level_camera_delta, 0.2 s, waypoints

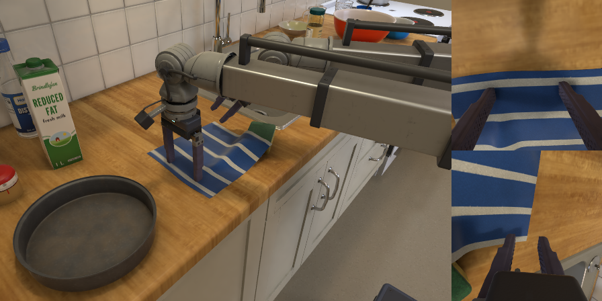R -4 428 743, -45 81 39, -59 -59 55, 28. L -80 474 582, 0 100 1, -73 0 68, 80. Camera 1398, 2 59 81, 100 -3 0

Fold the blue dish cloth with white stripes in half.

R488500480500499499500 L481500484500499501500
